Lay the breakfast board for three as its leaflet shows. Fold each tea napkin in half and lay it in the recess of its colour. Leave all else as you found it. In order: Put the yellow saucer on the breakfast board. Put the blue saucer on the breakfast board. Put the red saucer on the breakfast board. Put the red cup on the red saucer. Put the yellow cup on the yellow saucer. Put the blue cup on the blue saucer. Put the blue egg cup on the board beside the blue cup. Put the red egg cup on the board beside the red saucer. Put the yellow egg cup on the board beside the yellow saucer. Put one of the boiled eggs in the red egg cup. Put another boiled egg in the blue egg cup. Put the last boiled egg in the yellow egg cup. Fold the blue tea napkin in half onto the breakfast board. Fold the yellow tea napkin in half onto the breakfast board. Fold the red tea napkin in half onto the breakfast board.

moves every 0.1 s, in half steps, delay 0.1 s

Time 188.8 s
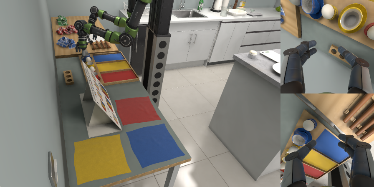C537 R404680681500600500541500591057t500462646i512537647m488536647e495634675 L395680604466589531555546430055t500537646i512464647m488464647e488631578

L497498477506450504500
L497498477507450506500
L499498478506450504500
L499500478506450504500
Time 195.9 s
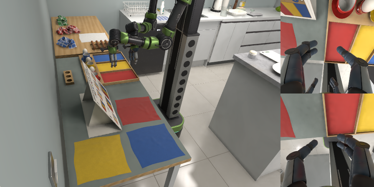C537 R502675579500600500464500593051t500466646i512534647m488533647e533634672 L464675564500600500465500594050t500534646i512466647m488467647e552631573

R501500497 B500544500
B500549500
B500553500
B500557501
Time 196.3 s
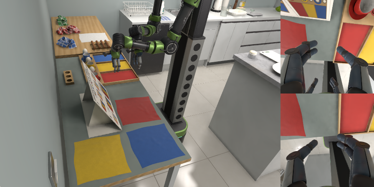C537 R508675561500600500465500593051t500466646i512534647m488533647e540634653 L470676546500600500465500594050t500534646i512466647m488467647e559630554

B500561501
B500564500
B500567500
B500569500
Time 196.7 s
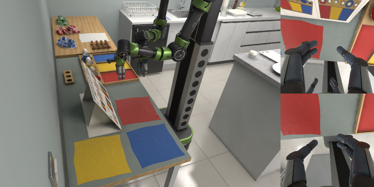C537 R519675536500600500464500593051t500466646i512534647m488533647e550634629 L480675521500600500465500594050t500534646i512466647m488467647e569631530

B500571500
B500572500
B500572500
B500571500
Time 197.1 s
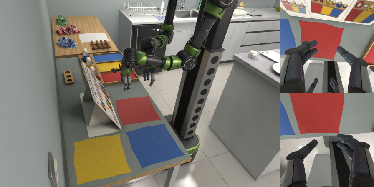C537 R529675508500600500464500593051t500466646i512534647m488533647e560634601 L491675493500600500465500594050t500534646i512466647m488467647e579630502

B500570500
B500569501
B500566501
B500564500
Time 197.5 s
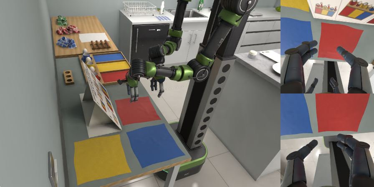C537 R538675484500600500464500593051t500466646i512534647m488533647e568634581 L500675469500600500464500593050t500534646i512466647m488467647e587630482

B500561500
B500557500
B500552500
B500548500
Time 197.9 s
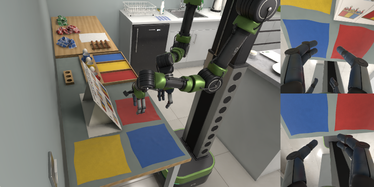C537 R547675461500600500464500593051t500466646i512534647m488533647e577634557 L509675446500600500464500593050t500534646i512466647m488467647e596630458

B500543500
B500537500
B500531500
B500526500
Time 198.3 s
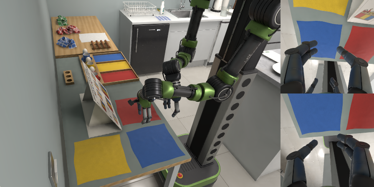C537 R554675444500600500464500593051t500466646i512534647m488533647e585634537 L515675429500600500464500593050t500534646i512466647m488467647e604630438

B500520500
B500513500
B500506500
hold
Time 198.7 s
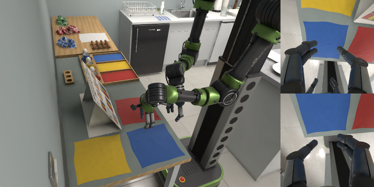C537 R556675438500600500464500593051t500466646i512534647m488533647e587634532 L518675423500600500464500593050t500534646i512466647m488467647e606630433

hold
hold
hold
hold
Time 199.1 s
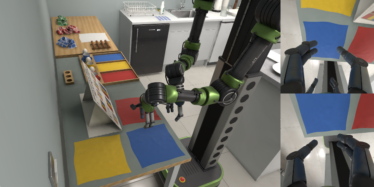C537 R556675439500600500464500593051t500466646i512534647m488533647e587634532 L517675424500600500464500593050t500534646i512466647m488467647e606630433

R502500499 L502500499
R503510501e499510498 L503508501e497510499
R501524502e499526498 L501524502e497524499
R502542504e500542500 L502542504e497542499
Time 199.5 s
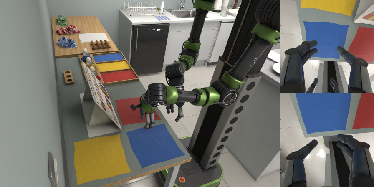C537 R556677439500600500464500593051t500466646i512534647m488533647e587635532 L518677424500600500464500593050t500534646i512466647m488467647e606632433

R501558502e500552500 L501558502e500552500
R501564502e500556500 L501564502e500556500
R501564502e500556500 L503564501e500556500
R503558501e500556500 L503558501e500554500
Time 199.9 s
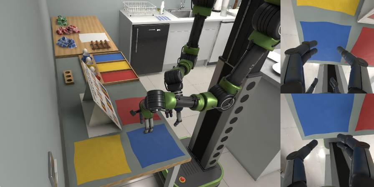C537 R556687439500600500464500593051t500466646i512534647m488533647e587644532 L517687424500600500464500593050t500534646i512466647m488467647e606641433

R503554501e499554498 L503552501e497554499
R503552501e499554498 L501552502e497554499
R501554502e499554498 L501554502e497554499
R501552502e499554498 L501552502e497554499
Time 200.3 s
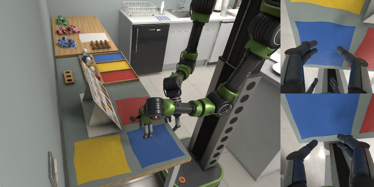C537 R556696439500600500464500593051t500466646i512534647m488533647e587653532 L518696424500600500464500593050t500534646i512466647m488467647e606649433

R501550502e499554498 L501548502e497554499
R501540502e498554496 L501538502e497554499
Re498538496 L501524502e497538499
hold
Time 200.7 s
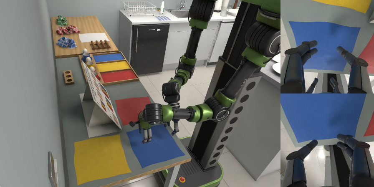C537 R556703439500600500464500593051t500466646i512534647m488533647e587661532 L517703424500600500464500593050t500534646i512466647m488467647e606658433

hold
R503502501 L503500501
hold
hold
hold
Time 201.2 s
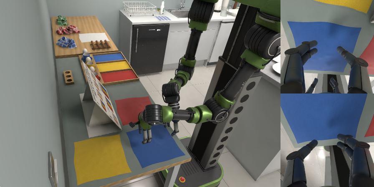C537 R556703439500600500464500593051t500466646i512534647m488533647e587662532 L517704424500600500464500593050t500534646i512466647m488467647e606659433

R500504500 L500506500
R500510500t500499500i500501500m500501500 L497512499t500501500i500499500m500499500
R500522496 L493524494
R499534494t500498500m500502500 L490532491t500502500i500498500m500498500
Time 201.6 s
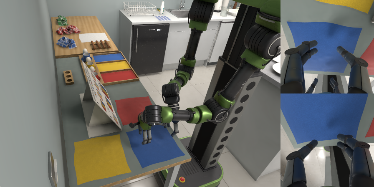C537 R556705438500600500464500593051t500465646i512534647m488534647e587662532 L517705423500600500465500593051t500535646i512466647m488466647e605659432

R501542491i500501500 L487540490
R499546492t500498500i500502500m500502500 L486544488t500502500m500498500
R499544494 L489544490
R500540496 L492540492
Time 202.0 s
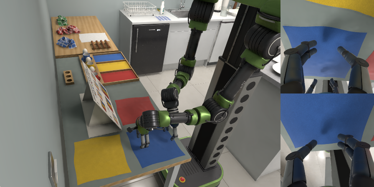C537 R555712437500600500464500593055t500463646i512536647m488535647e587662531 L515712421500600500464500593055t500536646i512465647m488465647e603658431

R502530499 L496532495
R503522501 L497522499
R502516504 L500514500
R501514502 L501510502
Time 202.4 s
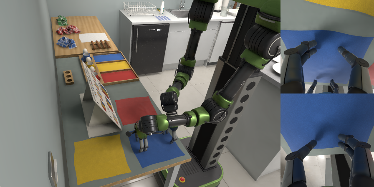C537 R555716436500600500464500593055t500463646i512536647m488536647e586662531 L514717421500600500464500593055t500537646i512465647m488464647e602657431

R501510502 L501508502
R500506500 L501506502
hold
R499504503 Li500499500
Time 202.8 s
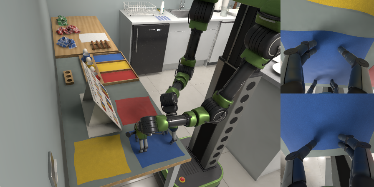C537 R555718436500600500464500593056t500463646i512536647m488536647e586662530 L514718421500600500464500593055t500537646i512465647m488464647e602657431

Ri500499500
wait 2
Rt500503500i500498500m500498500 Lt500497500i500502500m500502500
Rt500508498i500494499m500494499 Lt500493498i500505499m500505499
Rt500513498i500491499m500491499 Lt500489498i500508499m500508499
R500504500t500512498i500490499m500490499 Lt500490498i500509499m500509499
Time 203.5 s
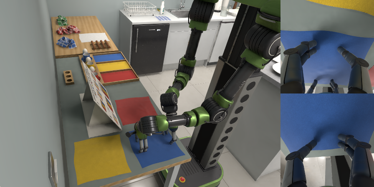C537 R555718437500600500464500593050t500467645i512535646m488534646e586662531 L514718421500600500464501593050t500533645i512466646m488465646e602657431

Rt500508499i500490499m500490499 Lt500492499i500509499m500510499
Rt500493502i500500501m500500501 Lm500510499
Rt500491502 Lt500507502i500496501m500501501
Ri500503501m500503501
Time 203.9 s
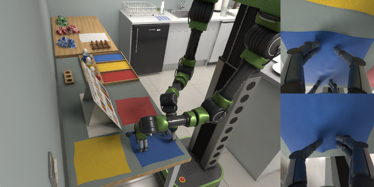C537 R555718437500600501464500593039t500473645i512529646m488529646e586662530 L514718420500600499464501593034t500524644i512475645m488471646e602657431

Rt500494501i500503501m500503501 Lm500498501
Lt500504501m500498501
Rt500499500i500501500m500501500 Lt500501500i500499500m500499500
Rt500504499i500497499m500497499 Li500501500m500501500
Rt500508498i500494499m500494499 Lt500499500i500500501
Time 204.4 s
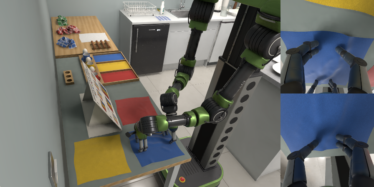C537 R555718436500600500464500593044t500469645i512530646m488530646e586662530 L514718421500600500464500593043t500530645i512470646m488470646e602657431

Rt500509498i500493499m500494499 Lt500496499i500503500m500503500
Rm500494499 Lt500493498i500505499m500505499
Rt500503500m500495500 Lt500494499
Lt500495499i500506499m500506499
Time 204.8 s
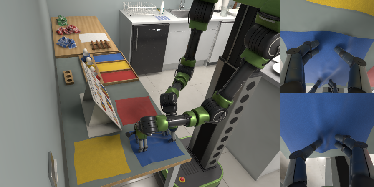C537 R555718437500600500464500593032t500477643i512528646m488525645e586662530 L514718420500600499464501593035t500525644i512472646m488472646e602657431

Lt500492499i500508499m500508499
Rt500501500i500495500m500497500 Lt500501501i500500501m500500501
Rt500505499i500493499m500493499 Lt500495500i500504500m500505500
Rt500509498i500492499m500491499 Lt500493499i500506499m500507499
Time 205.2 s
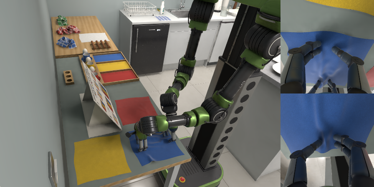C537 R555718436500600500464500593028t500479644i512522645m488525646e586662530 L514718421500600500464500593028t500521644i512476646m488475646e602657431

Rt500514495i500489497m500486496 Lt500502502i500501501m500502501
Rt500511497i500491498m500487497 Lt500500501i500501500m500502500
Rt500504499i500495499m500492498 Lt500506502i500499501m500501501
Rt500487505i500509503m500508503 Lt500505501i500499501
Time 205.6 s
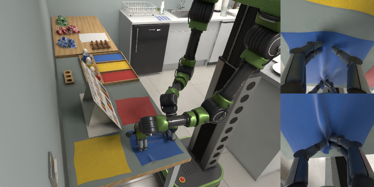C537 R555719436500600500464500593003t500491640i512512643m488512643e586662531 L514718420500600500464500593024t500519645i512479646m488477646e602657431

Rt500488505i500508503m500508503 Lt500501501m500499501
Ri500507503m500506503 Lt500495499i500502500m500503500
Rt500495502i500505502m500504502 Lt500490497i500506498m500506498
Ri500504502m500503502 Lt500488496i500508498m500509498
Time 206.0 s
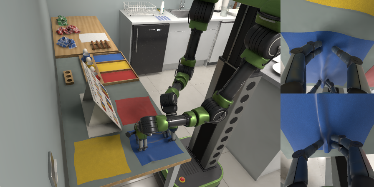C537 R555718436500600500464500593019t500482645i512518646m488518646e586662531 L514718420500600500464500593020t500516644i512480646m488477646e602657431

Rt500500501i500500501m500500501 Lt500486494i500511496m500513496
Rt500507498i500495499m500495499 Lt500490496i500509497m500511497
Rt500513495i500490497m500491497 Lt500495499i500506499m500507499
Rm500491497 Lt500501502i500501501m500501501
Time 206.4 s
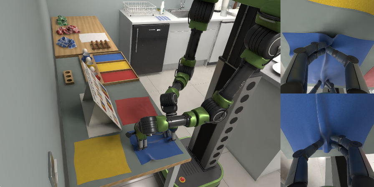C537 R555718437500600500464500593011t500487643i512515645m488515645e586662531 L514718421500600500465500593000t500505640i512490643m488489643e602657431

Rt500509497i500492498m500492498 Lt500502502i500500501m500499501
Ri500495499m500495499 Lt500502502i500500501m500499501
Rt500504499i500495499m500495499 Lt500500501m500500501
Rt500506498i500493498m500494498 Lt500497499i500503499m500503499
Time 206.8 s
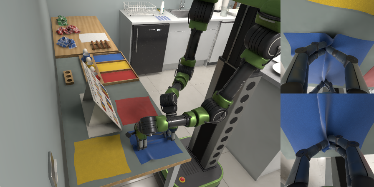C537 R555718436500600500464500593000t500494641i512509644m488509644e586662531 L514718421500600500464500593000t500507642i512490644m488488644e602657431

Rt500508497i500491497m500492498 Lt500493498i500505499m500505499
Rt500512495i500489496m500490496 Lt500489495i500509497m500509497
Rt500513494i500487495m500488495 Lt500487493i500511496m500511496
Rt500515492i500486494m500487494 Lt500485491i500514494m500514494
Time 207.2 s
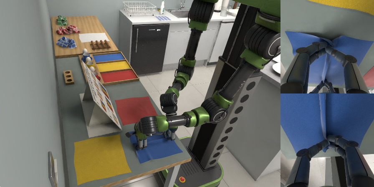C537 R555718436500600500464500593000t500495641i512508644m488508644e586662531 L514718421500600500464500593000t500503641i512492644m488491644e602657431

Ri500486494m500486494 Lt500485491
Rt500515492
Ri500486494 Lt500485491
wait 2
Ri500485493
hold
R503498501
R503496501 L500494500
R503488501 L500488500
R501478502 L503478501
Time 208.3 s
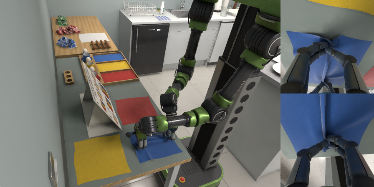C537 R555718436500600500464500593000t500495641i512507644m488508644e586662531 L514718421500600500464500593000t500503641i512494644m488491644e602657431

R502468504 L503470501
R502462504m500486493 L503462501
R503456501 L501454502
R503450501 L502448504
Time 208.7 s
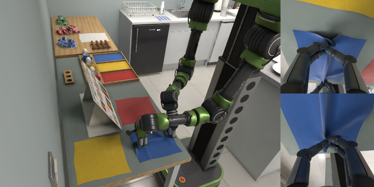C537 R555712437500600500464500593000t500495641i512507644m488507644e587662531 L514712421500600500464500593000t500503641i512494644m488491644e603658431

R503444501 L502442504
R501438502 L502436504
R501434502 L502432504
R501430502 L502430504
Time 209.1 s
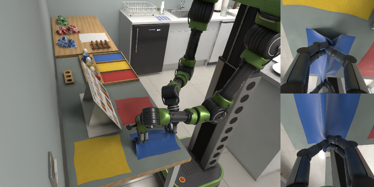C537 R555704437500600500464500593000t500495641i512507644m488507644e586662530 L514704421500600500464500593000t500503641i512494644m488491644e602657431

R501428502 L502428504
R502426504 L500428504
R502432504 L500430504
R502448504 L500432504
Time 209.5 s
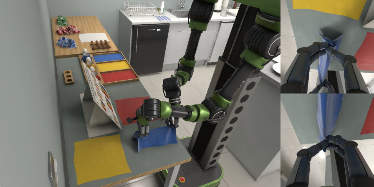C537 R555691437500600500464500593000t500495641i512507644m488507644e585661528 L514691421500600500464500593000t500503641i512494644m488491644e600657430

R502470504 L502444504
L501464502
hold
L501494502
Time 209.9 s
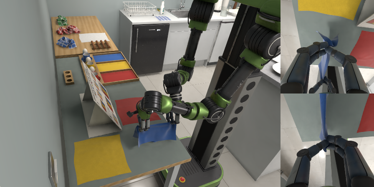C537 R555687437500600500464500593000t500495641i512507644m488507644e584661527 L514684422500600500464500593000t500503641i512494644m488491644e599656430

hold
hold
hold
hold
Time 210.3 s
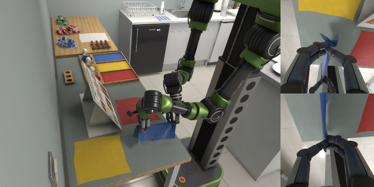C537 R555687437500600500464500593000t500495641i512507644m488507644e584661527 L514684422500600500464500593000t500503641i512494644m488491644e598656430

hold
hold
hold
hold
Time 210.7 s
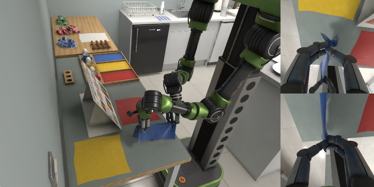C537 R555687437500600500464500593000t500495641i512507644m488507644e584661527 L514684422500600500464500593000t500503641i512494644m488491644e598656430

hold
hold
hold
hold
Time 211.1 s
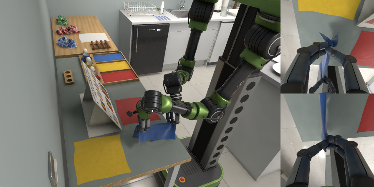C537 R555687437500600500464500593000t500495641i512507644m488507644e584661527 L514684422500600500464500593000t500503641i512494644m488491644e598656430

hold
hold
hold
hold
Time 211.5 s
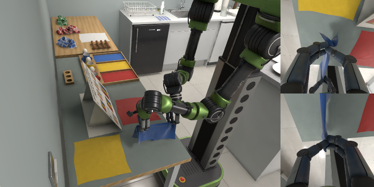C537 R555687437500600500464500593000t500495641i512507644m488507644e584661527 L514684422500600500464500593000t500503641i512494644m488491644e598656430

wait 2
R501496506 L501496506
R499492513 L501492513
R498486525 L497488523
R495480535 L495484533
